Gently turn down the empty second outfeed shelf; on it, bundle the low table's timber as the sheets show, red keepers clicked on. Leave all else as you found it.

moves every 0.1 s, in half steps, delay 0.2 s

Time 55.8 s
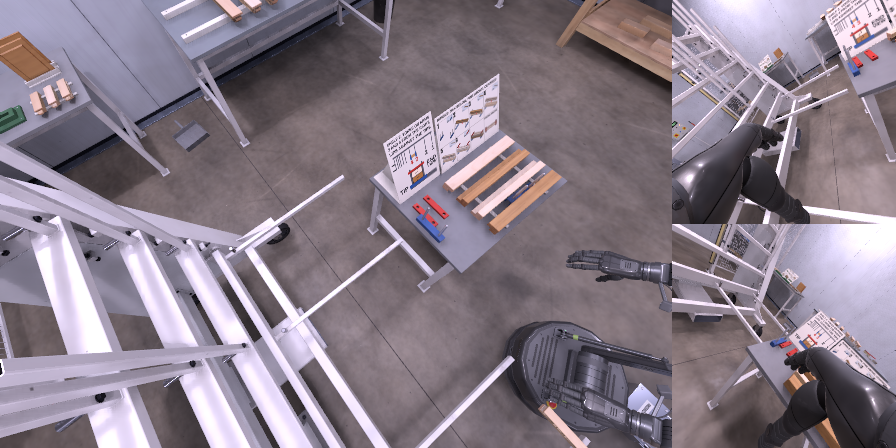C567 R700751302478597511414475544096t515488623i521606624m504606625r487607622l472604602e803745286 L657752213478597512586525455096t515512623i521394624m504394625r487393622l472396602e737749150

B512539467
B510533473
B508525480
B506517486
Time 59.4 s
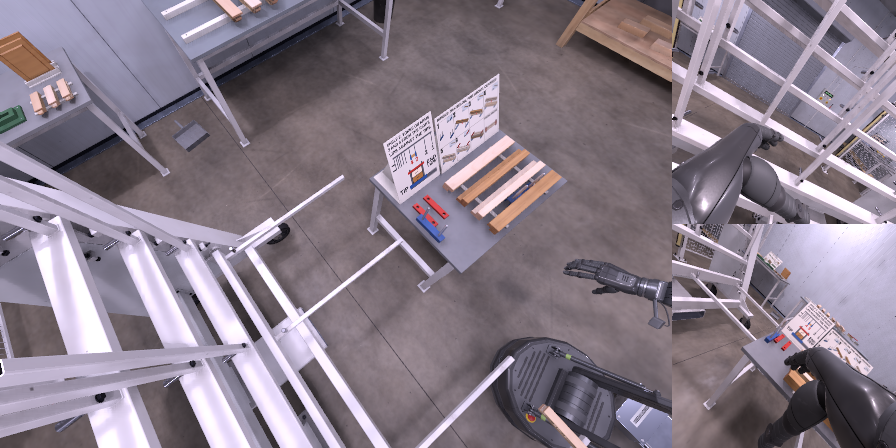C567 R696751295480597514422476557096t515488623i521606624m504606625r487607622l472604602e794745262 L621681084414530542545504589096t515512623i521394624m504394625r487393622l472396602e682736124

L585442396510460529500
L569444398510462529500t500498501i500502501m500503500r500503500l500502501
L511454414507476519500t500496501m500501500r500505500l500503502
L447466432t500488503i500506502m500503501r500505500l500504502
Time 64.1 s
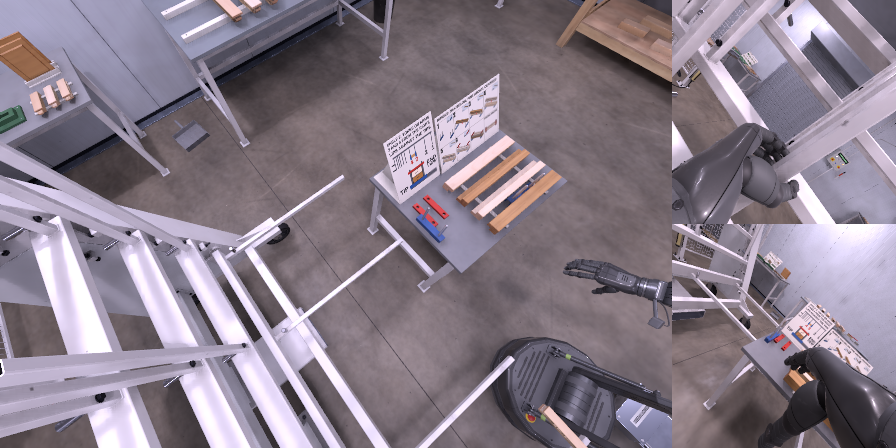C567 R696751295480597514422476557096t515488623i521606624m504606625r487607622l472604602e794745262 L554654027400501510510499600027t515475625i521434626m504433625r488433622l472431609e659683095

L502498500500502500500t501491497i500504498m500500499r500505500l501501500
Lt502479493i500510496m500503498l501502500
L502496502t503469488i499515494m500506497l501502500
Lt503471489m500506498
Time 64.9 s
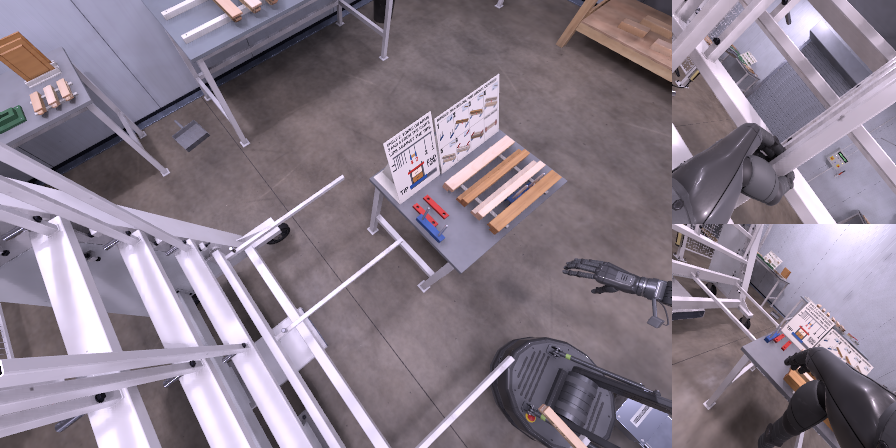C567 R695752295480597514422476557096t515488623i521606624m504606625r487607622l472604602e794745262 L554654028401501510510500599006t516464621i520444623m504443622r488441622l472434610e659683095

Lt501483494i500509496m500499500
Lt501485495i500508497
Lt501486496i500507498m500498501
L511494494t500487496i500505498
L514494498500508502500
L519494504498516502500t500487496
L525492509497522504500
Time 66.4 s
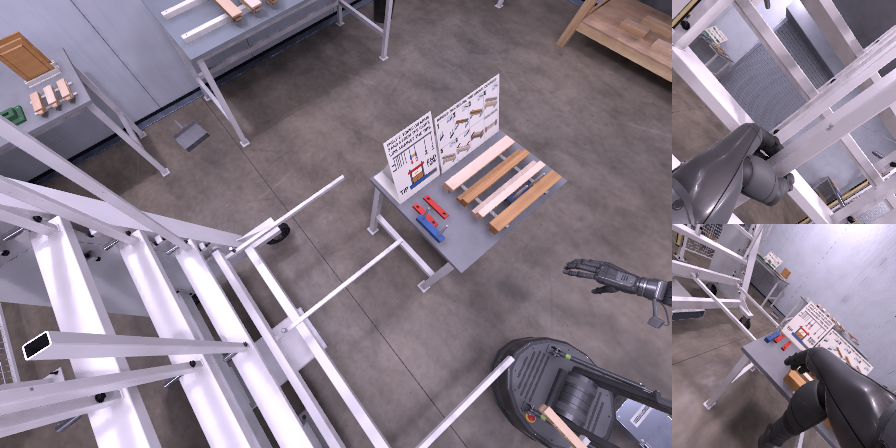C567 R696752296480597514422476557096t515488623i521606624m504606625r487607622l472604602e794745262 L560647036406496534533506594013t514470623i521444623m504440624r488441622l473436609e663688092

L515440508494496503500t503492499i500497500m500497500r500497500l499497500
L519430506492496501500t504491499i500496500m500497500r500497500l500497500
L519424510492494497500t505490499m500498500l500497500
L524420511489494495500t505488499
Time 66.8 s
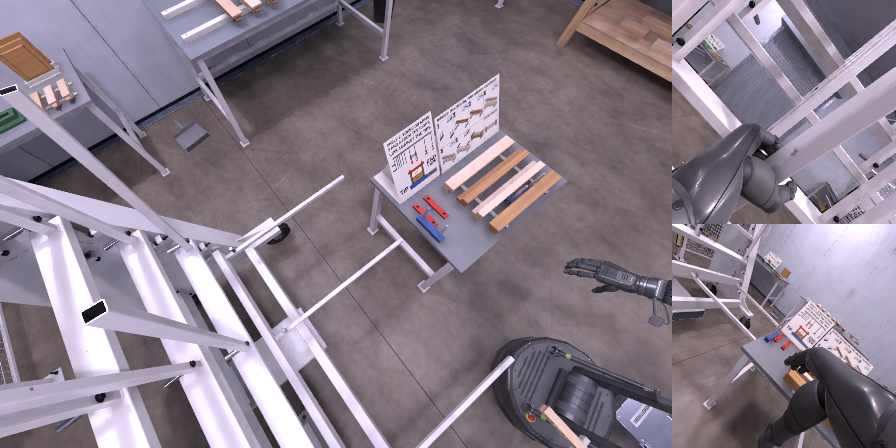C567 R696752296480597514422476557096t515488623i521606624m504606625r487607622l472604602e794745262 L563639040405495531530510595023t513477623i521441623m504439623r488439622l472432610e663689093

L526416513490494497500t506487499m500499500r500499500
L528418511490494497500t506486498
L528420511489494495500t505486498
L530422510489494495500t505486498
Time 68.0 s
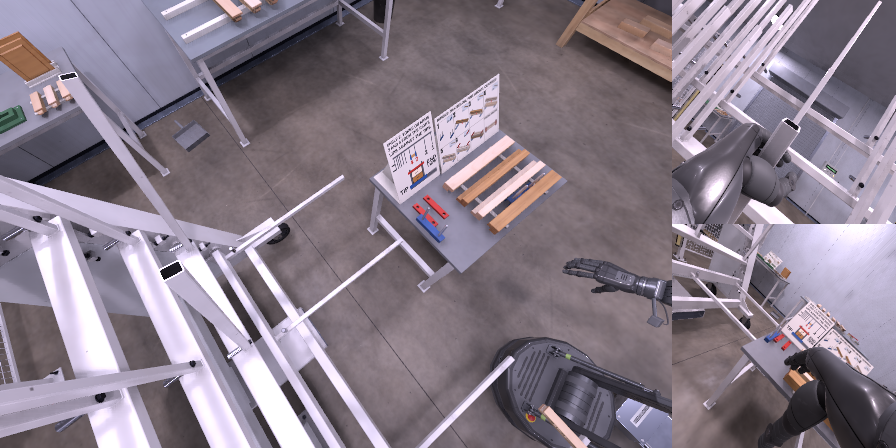C567 R696752296480597514422476558096t515488623i521606624m504606625r487607622l472604602e794745262 L584606056400505506508540592015t517467622i521439623m504437623r488437622l472430610e663684090

L558510527488496504500t499501502i500496502m500497502r500501500l500506500
L558516527490498503500t498505503i500494502m500496502r500496500l500501500
L556518525492500501500t499504502
L550520524494502501500t500499501
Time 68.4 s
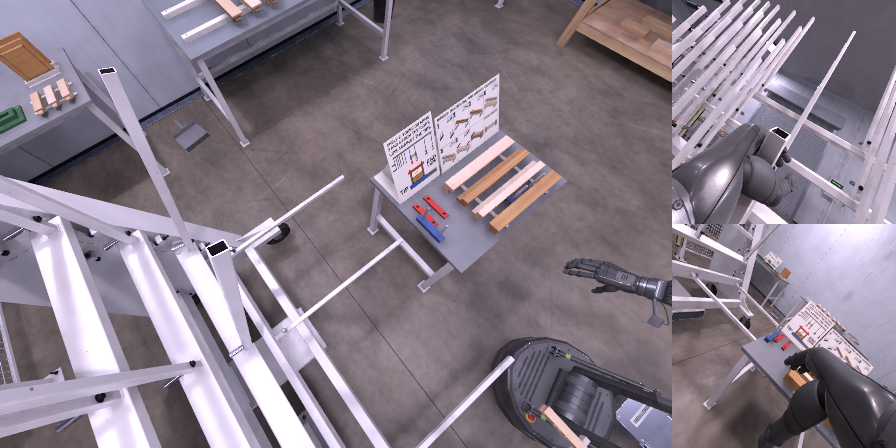C567 R696752296480597514422476557096t515488623i521606624m504606625r487607622l472604602e794745262 L596607065400500499499550587021t515472623i521437625m504436624r488438622l472433610e663695096

L545520518496502503500t501494500
L541520517496504503500t502490500
L536518513498504500500t503487500e511524507
L525514509500504498500t503485500e510514499
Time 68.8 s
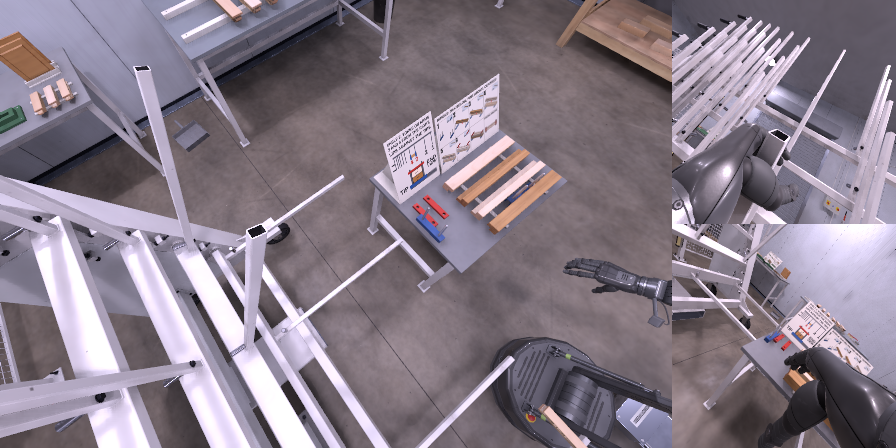C567 R696752296480597514422476557096t515488623i521606624m504606625r487607622l472604602e794745262 L609613074400493497493555583033t513482625i521434625m504434625r488433622l472432610e664708104

L514506498499504496500t504484499
L503498490t504483498
L496494484503504494500t504483498
Lt504483498
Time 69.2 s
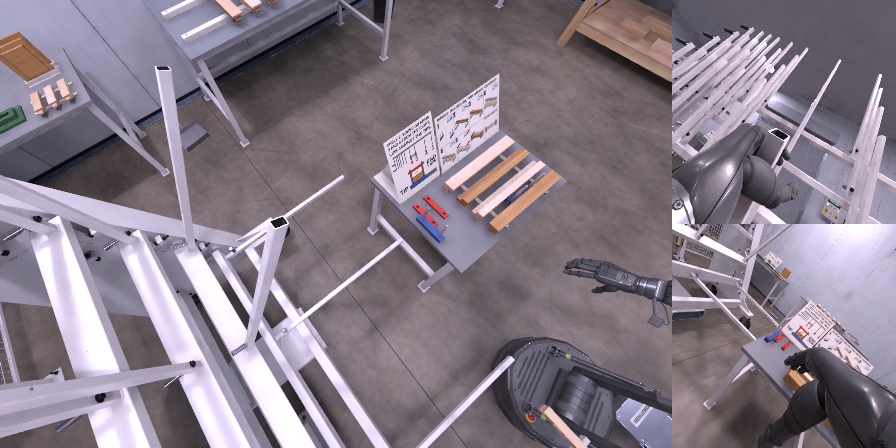C567 R696752296480597514422476557096t515488623i521606624m504606625r487607622l472604602e794745262 L614616078401490496491557582029t514478625i521434625m504434625r488433622l472432610e666714107

hold
Lt504485498
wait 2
L489490479503506492500t503487499
L487490479 B500500501
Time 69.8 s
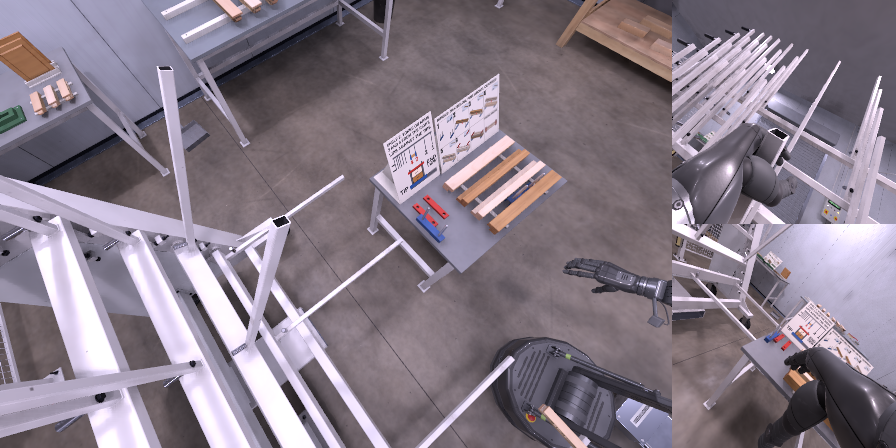C567 R696752296480597514422476557096t515488623i521606624m504606625r487607622l472604602e794745262 L614616078401489496491557582024t515472624i521434625m504434625r488433622l472432610e666714108

L487490481t503488499 B500500502
L486490482 B500499503
L486490484505508491500 B501499504
L484490484 B501499505
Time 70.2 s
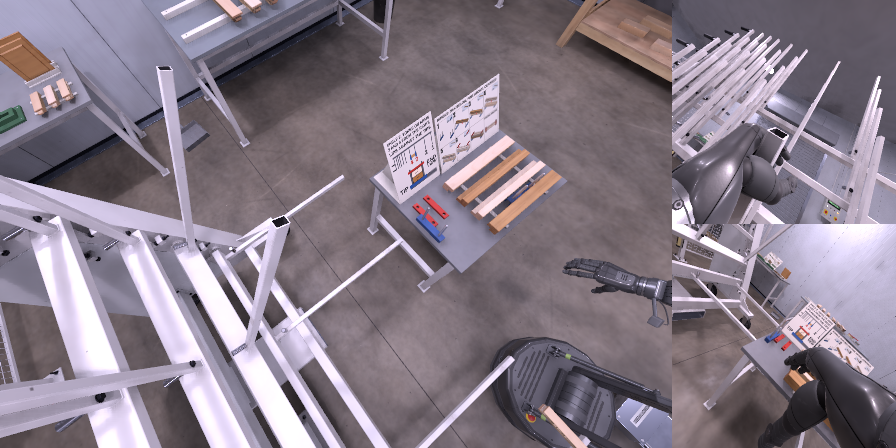C567 R695752296480597514422476557096t515488623i521606624m504606625r487607622l472604602e793745262 L614616079401489496491557581023t515472625i521434625m504434625r488433622l472432610e666714108

L482490486t502489498 B501499505
L482490486503508492500 B501499506
L480490488 B501499507
L479490491503508492500t502491499 B501499508
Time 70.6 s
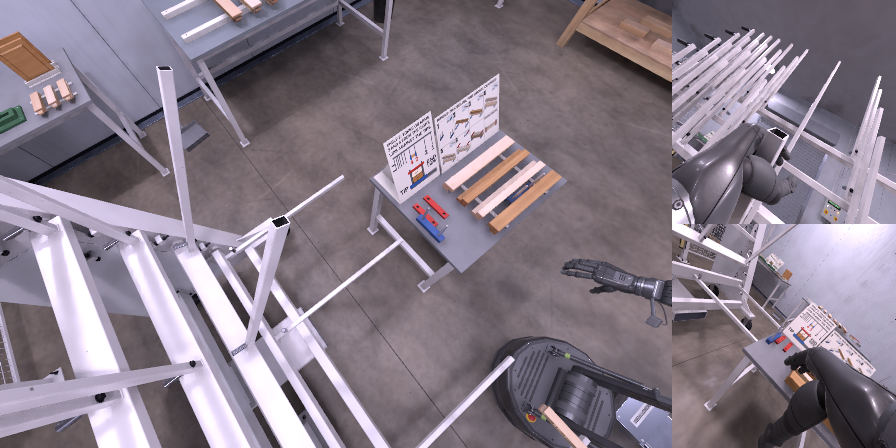C567 R694752295480597514421476556096t515488623i521606624m504606625r487607622l472604602e792745263 L614616078401489496491557582022t515471624i521434625m504434625r488433622l472432610e666714107

L477490491505508491500 B501498508
L477490491505510491500 B501498509
L475490493503510492500t502491499 B501498510
L473490495503510492500 B501498511
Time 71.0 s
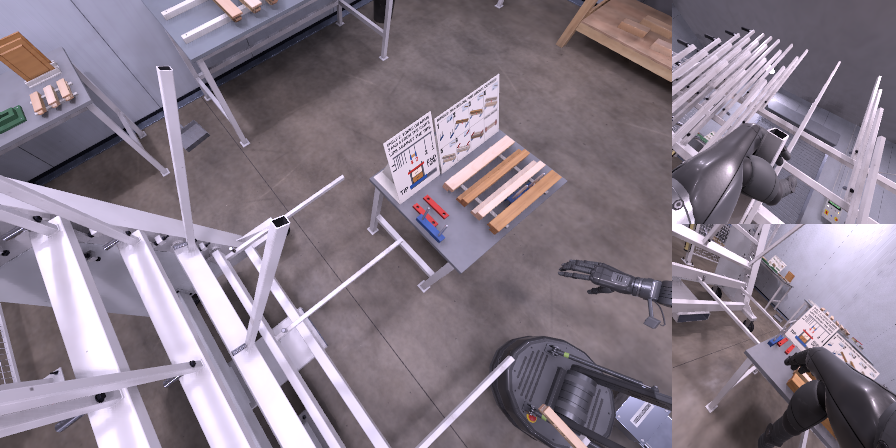C567 R691752295480597513419476554096t515488623i521606624m504606625r487607622l472604602e790745265 L614616078401490496491557582023t515471624i521434625m504434625r488433622l472432610e668714107

L473490495503510492500t503491499 B502498511
L473490495503512492500t503491499 B502498512
L471490498 B502497513
L468490500505512491500t502491499 B502497514
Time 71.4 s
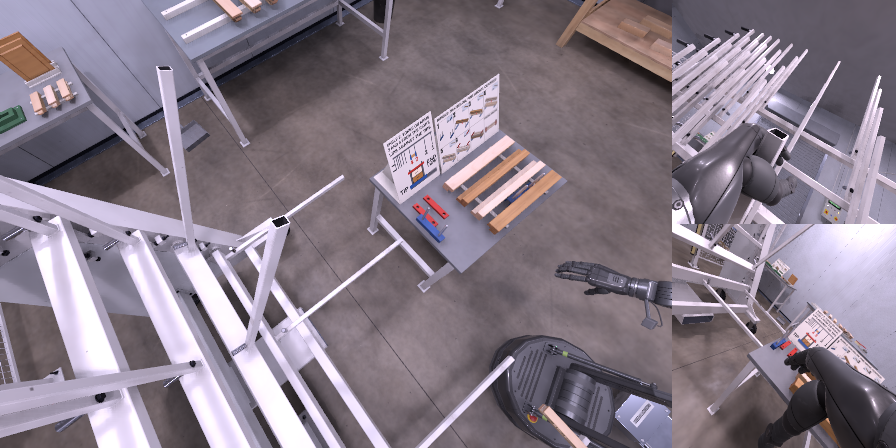C567 R688752294479597513418476552096t515488623i521606624m504606625r487607622l472604602e788745267 L614616078401489496491557581024t515472624i521434625m504434625r488433622l472432610e669714106

L468490500505512491500e495474478 B502497514
L468490502503512492500t502491499e497474476 B502497515
L466490502503512492500 B502497516
L464490505503512494500 B502497516
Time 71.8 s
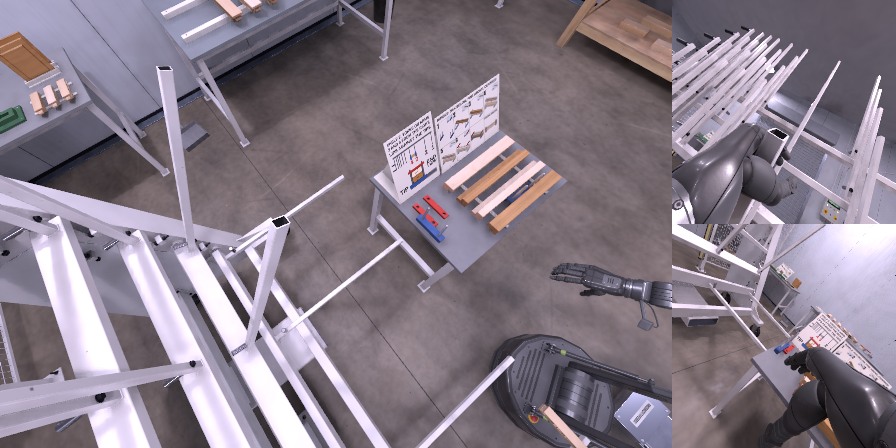C567 R683752292479597512416476548096t515488623i521606624m504606625r487607622l472604602e784745270 L614616078401490496491557582024t515473624i521434625m504434625r488433622l472432610e673713104

L464490505503512494500 B502497517
L462490505505514491500 B502497517
L461492507505514491500 B502496518
L460490505503514492500 B503496519
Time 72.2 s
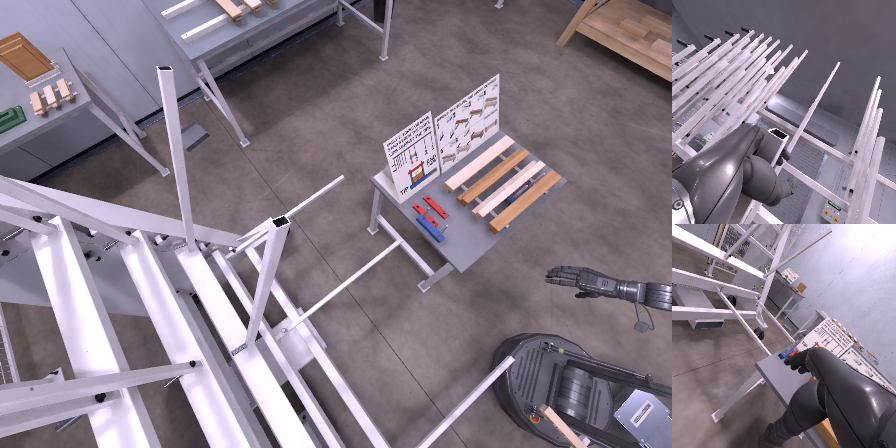C567 R678752289478597511413476544096t515488623i521606624m504606625r487607622l472604602e780745272 L614616078401489496491557582025t515473624i521434625m504434625r488433622l472432610e675713103

L461490507503514492500e493472481 B503496520
L461490507503514492500e493472481 B503496520
L459490509505514491500e491470481 B503496520
L459490509505514491500t501489499 B503496520
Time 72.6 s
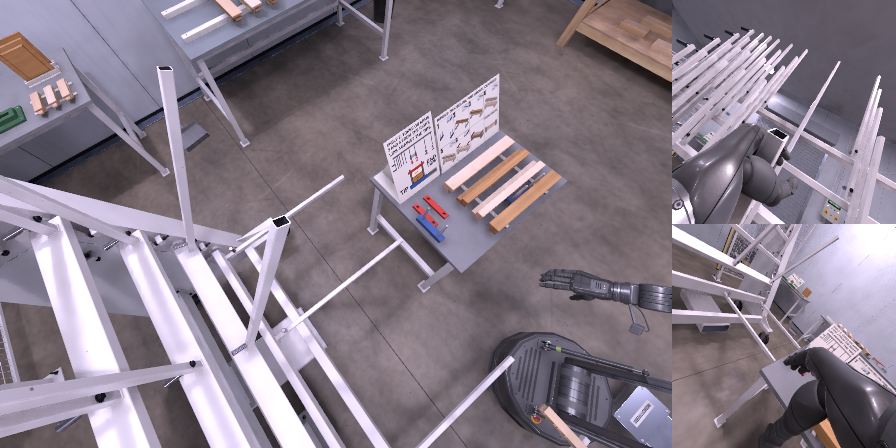C567 R673752287478597510411476539096t515488623i521606624m504606625r487607622l472604602e777745275 L614616078401489496491557582025t515474624i521434625m504434625r488433622l472432610e678713103

L457490512503514494500 B503496521
L455490512503514494500 B503496522
L455490514503516492500 B503496523
L453490512503516492500t502488498 B503496523
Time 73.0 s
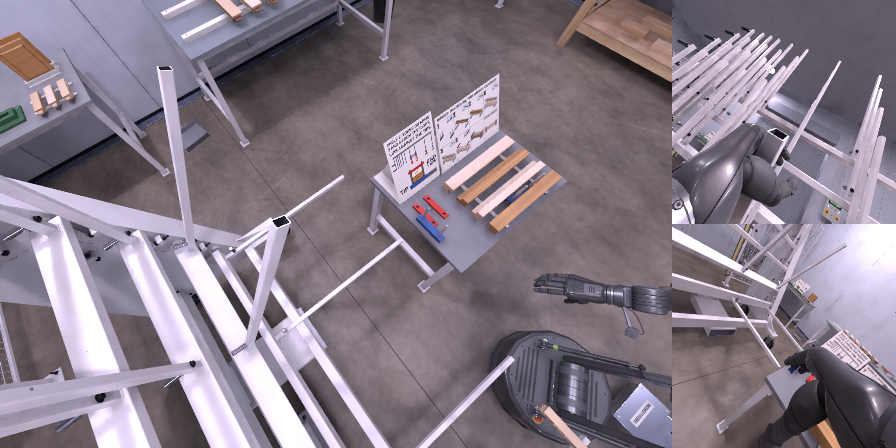C567 R668752284477597508409476534096t515488623i521606624m504606625r487607622l472604602e771745278 L614616078401489496490557582025t515474625i521434625m504434625r488433622l472432610e681712101

L453490512503516492500 B503495523
L453490512503516494500e488470487 B503495524
L453490514503516494500e490470487 B503495524
L453492514503516494500t502490499 B503496524
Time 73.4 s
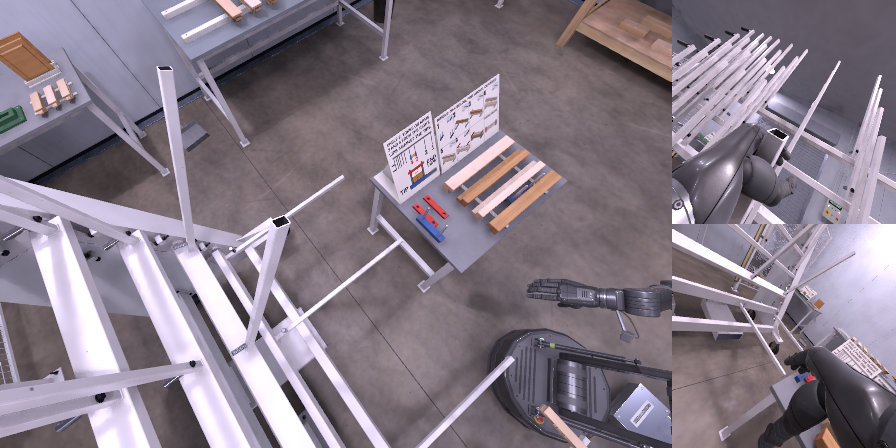C567 R661752279476597507407476527096t515488623i521606624m504606625r487607622l472604602e764745281 L614616078401490496491557582023t515472624i521434625m504434625r488433622l472432610e685710101

L453492514505516491500 B504495524
L451490514503518492500 B504495525
L452490516503518492500 B503495525
L450490517503518494500t502490499 B503495526
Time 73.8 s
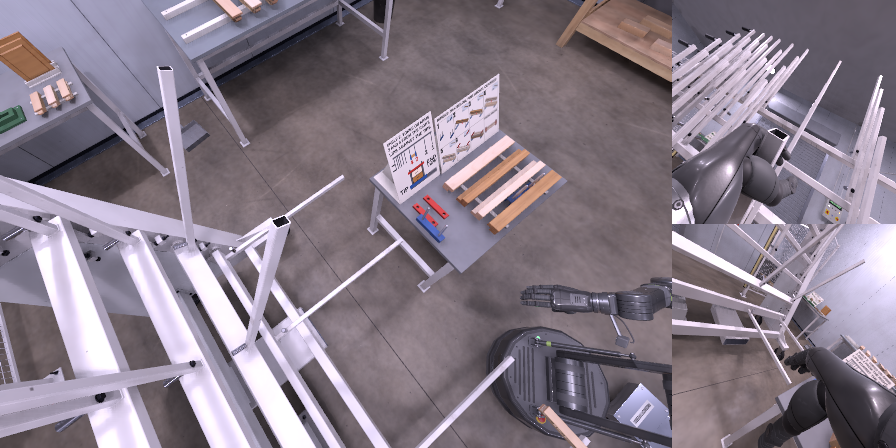C567 R654752274476597505405476520096t515488623i521606624m504606625r487607622l472604602e757745284 L614616078401490495491557582024t515472624i521434625m504434625r488433622l472432610e688709102

L451490514503516494500e485470492 B504495526
L452490516503516494500t501490499 B504495526
L450490517503518494500 B504495526
L452490516503518494500 B503495526
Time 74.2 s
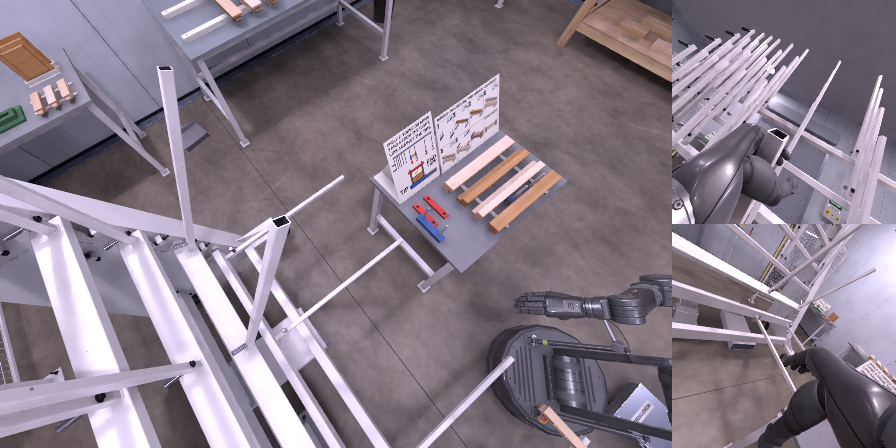C567 R648752269476597503404476513096t515488623i521606624m504606625r487607622l472604602e749745286 L614616078401490495490557582025t516473624i521434625m504434625r488433622l472432610e691708102

L450490517503518492500 B503495526
L450490517503518492500 B504495527
L451490514503518494500 B504495526
L450490517503518494500t501489499 B504495527
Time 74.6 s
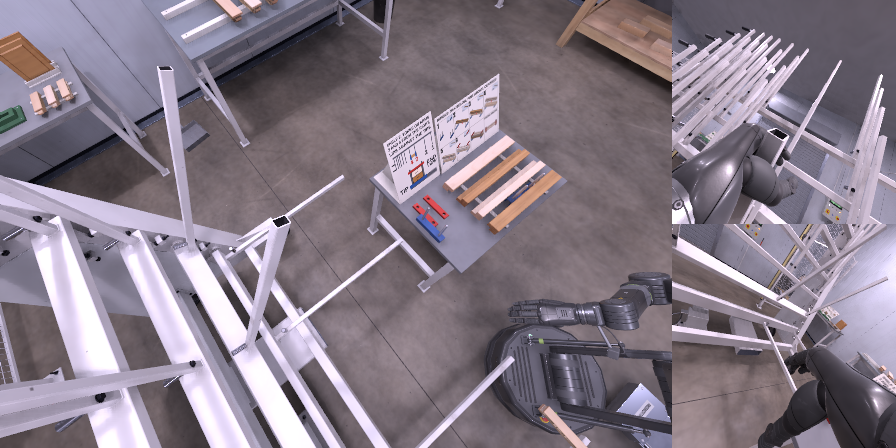C567 R643752264476597501403476507096t515488623i521606624m504606625r487607622l472604602e744745287 L614616078401490495491557582025t515473624i521434625m504434625r488433622l472432610e692707103

L449490515503518494500e487468492 B504495526
L451490514503518494500 B504495526
L449490515503518494500 B503494527
L450490517503518492500 B503495527
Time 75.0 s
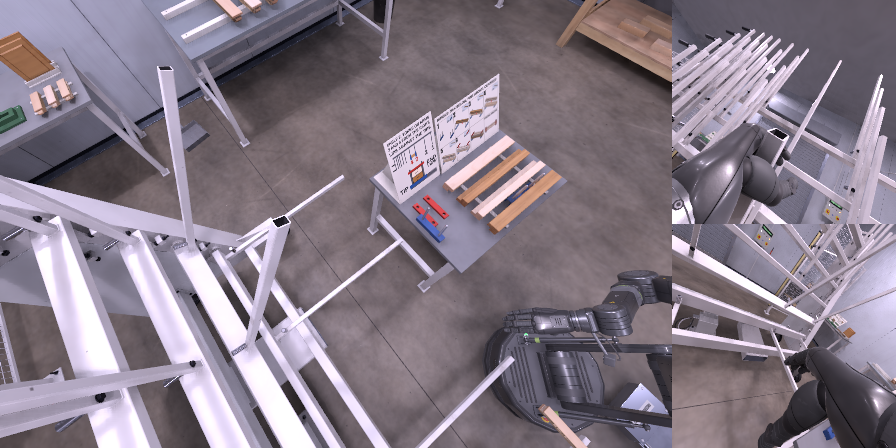C567 R637751256475597499403475498096t515488623i521606624m504606625r487607622l472604602e734745288 L614616078401490495490557582026t515474625i521434625m504434625r488433622l472432610e695706105

L452490516501518494500t501487498 B504495526
L451490514501518494500t501487498 B504495526
L451490514503518494500 B504495526
L449490515503518494500 B503495526
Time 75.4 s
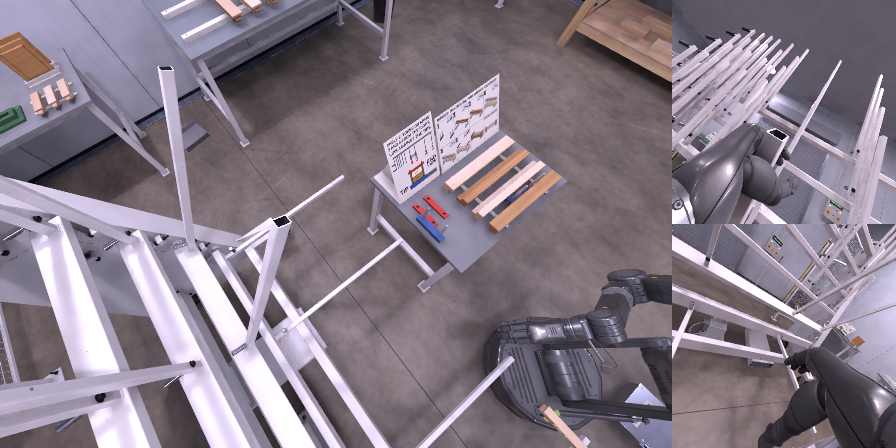C567 R632751249476597497404475491096t515488623i521606624m504606625r487607622l472604602e726745289 L614616078401490495490557582024t515473624i521434625m504434625r488433622l472432610e697705107

L451490512503520494500 B503495526
L451490512501518494500 B504495526
L453490512501518494500e490464487 B504495525
L451490510501518494500 B504495525
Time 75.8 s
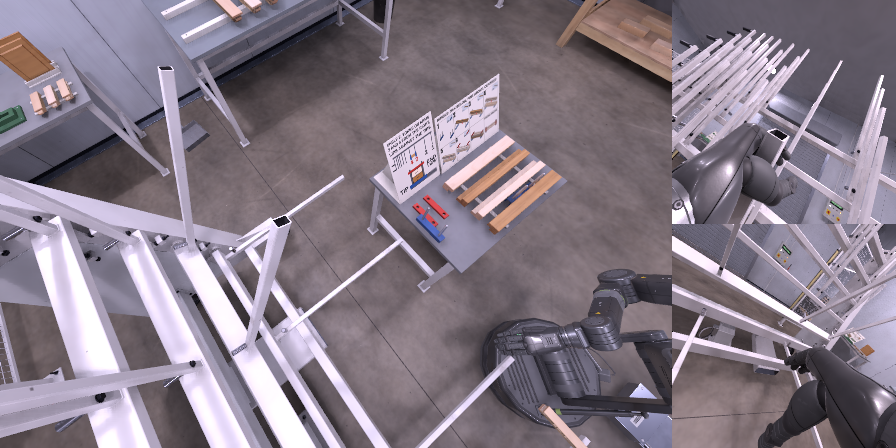C567 R628751243476597496404475484096t515488623i521606624m504606625r487607622l472604602e721745288 L615616078401490495490556582024t515472624i521434625m504434625r488433622l472432610e699704109

L451490510503518492500 B503495525
L453490510503518492500t500489499 B503495525
L455490510503518494500 B503495524
L455488510503520494500 B504495524
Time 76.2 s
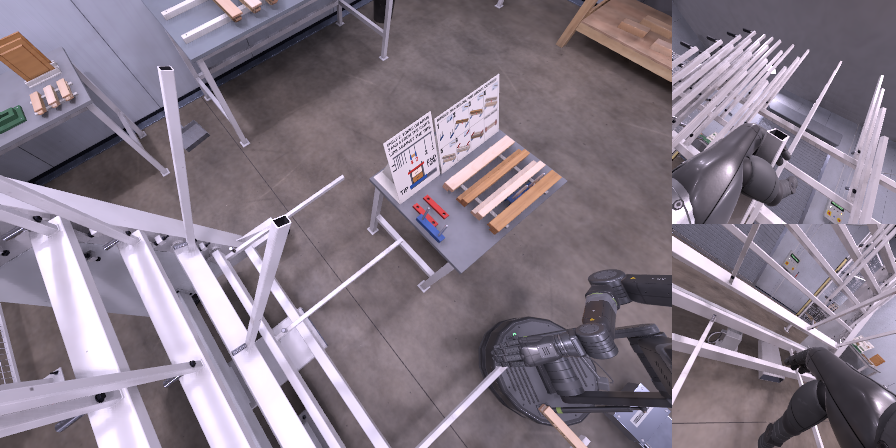C567 R624751235476597494406475477096t515488623i521606624m504606625r487607622l472604602e713745288 L615616078401490494490557582024t515472624i521434625m504434625r488433622l472432610e701702111

L455488510501520494500 B504495524
L455490510501518494500 B503496523
L457490508503518494500 B503496523
L459490507503518494500 B503496522
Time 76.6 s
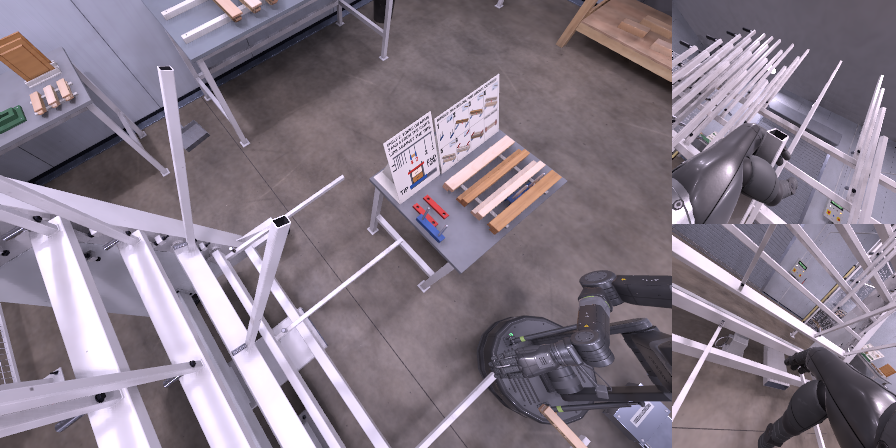C567 R621751227477597492408475470096t515488623i521606624m504606625r487607622l472604602e705745286 L614616078401490494490557582025t515474625i521434625m504434625r488433622l472432610e702700113

L458490505501518494500 B503495522
L460490505501518494500e499464480 B503496521
L460490505503518492500e499462480 B503496521
L460490503503516494500t501487498e498462482 B503496521
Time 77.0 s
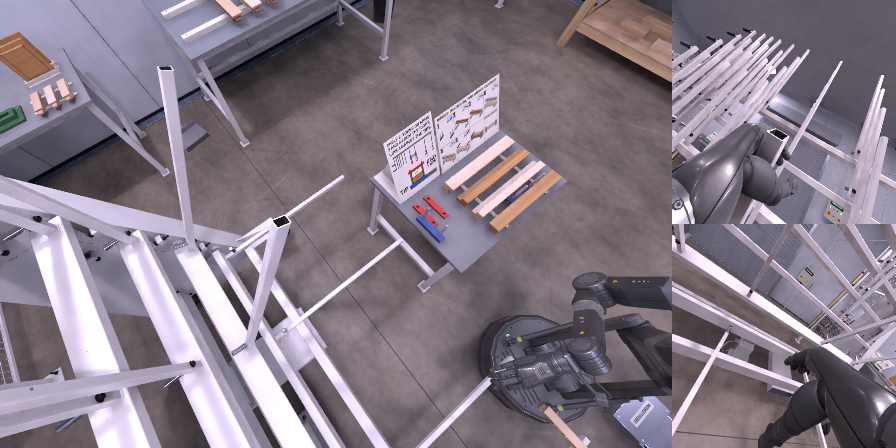C567 R619751221477597491410475464096t515488623i521606624m504606625r487607622l472604602e698745285 L614616078401490495490557582025t515473625i521434625m504434625r488433622l472432610e704699115

L462490503501516494500e496464484 B503496520
L464490501501516494500 B503496519
L464490501501518492500 B502496519
L464490501503518494500 B502496519
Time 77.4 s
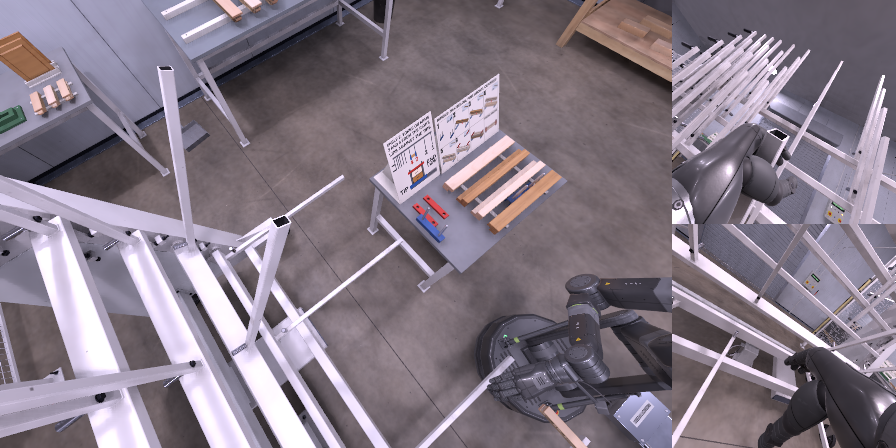C567 R617751214478597489412475459096t515488623i521606624m504606625r487607622l472604602e692746283 L615616078401490494489557582024t515472624i521434625m504434625r488433622l472432610e705697116

L467490498503516494500 B502497517
L469488498501516494500 B503497516
L469488498501516494500t500489498 B503497516
L469490496501516494500 B502497516
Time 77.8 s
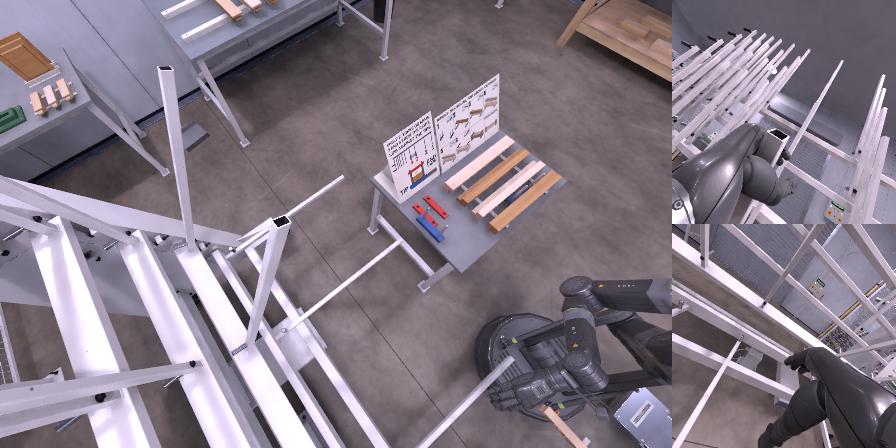C567 R616751209478597488414475455096t515488623i521606624m504606625r487607622l472604602e688746281 L615616078401490494490556582024t515472624i521434625m504434625r488433622l472432610e706696118

L469490496 B502497516
R499500494 L471490494501514492500t500489499 B502497514
L473490493501516494500 B502497513
L475490493501516494500 B502498513
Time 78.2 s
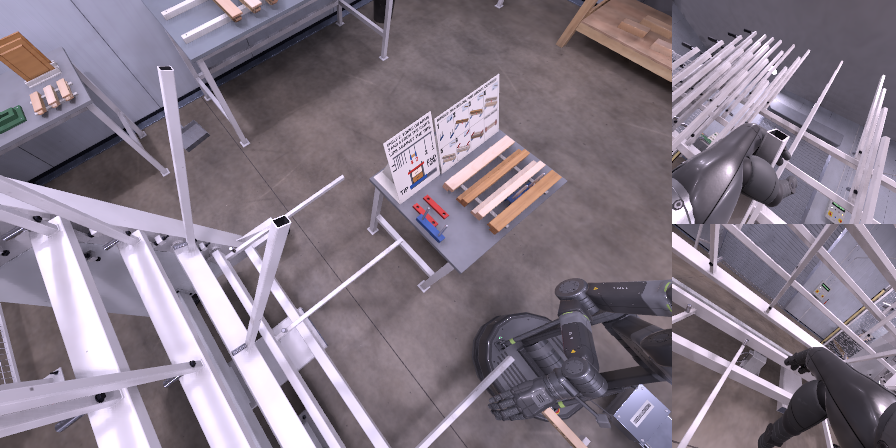C567 R615751204479597487417475451096t515488623i521606624m504606625r487607622l472604602e683746279 L615616078401490493489556582024t515472624i521434625m504434625r488433622l472432610e706695120

L475490491503514494500 B502498513
L476490489501514494500 B501498511
L478490487501514494500 B501498510
L480490486501514494500 B501498510
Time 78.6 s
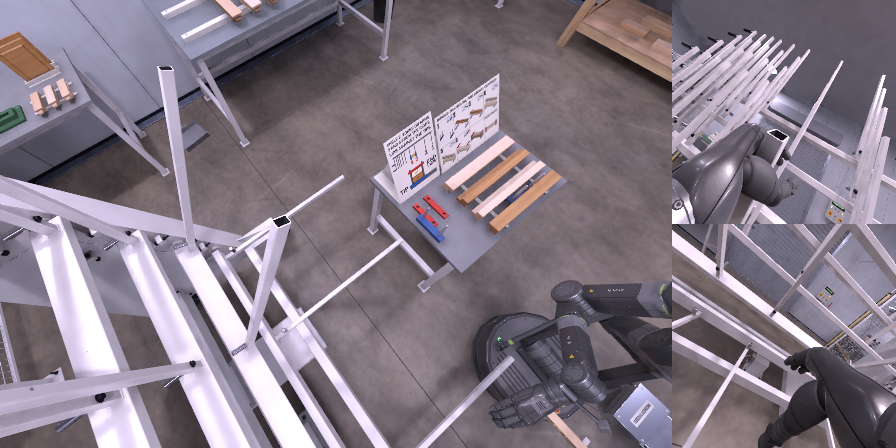C567 R614751200479597486418475448096t515488623i521606624m504606625r487607622l472604602e680746278 L615616078401490494489556582025t515474624i521434625m504434625r488433622l472432610e707694121

L480490486501514494500 B502498510
L482490484 B501498509
L484490484501512494500 B501498508
L486490482503512494500t500487498 B501499507
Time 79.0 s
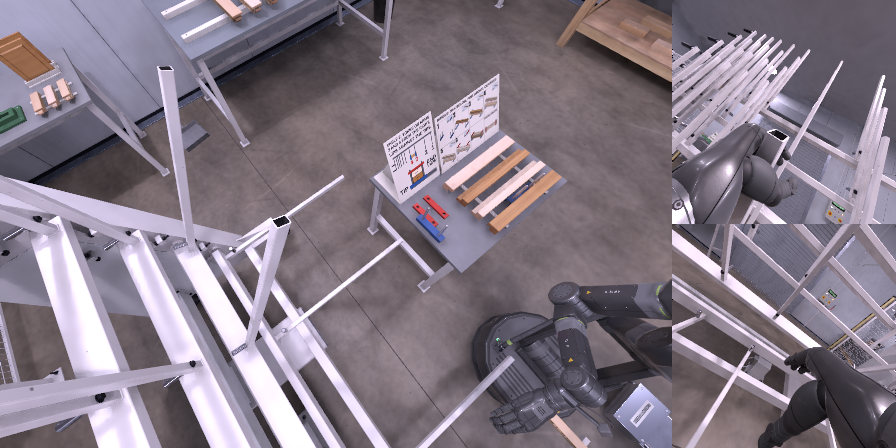C567 R614751197480597486420475446096t515488623i521606624m504606625r487607622l472604602e678746277 L615616078401490494489557582025t515474624i521434625m504434625r488433622l472432610e708693122

L486490482501514494500 B501499506
L487490479 B501499505
L489490477t500487499 B501499504
L489490477 B501499504
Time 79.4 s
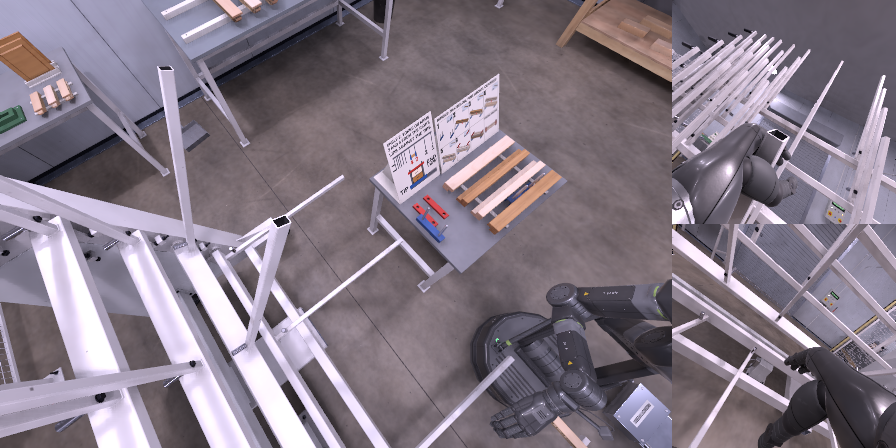C567 R614751195480597485421475444096t515488623i521606624m504606625r487607622l472604602e676746276 L615616078401490494489557582025t515473624i521434625m504434625r488433622l472432610e708693122

L491490475
L493490475 B500500502
L492490473501512494500
L494490472
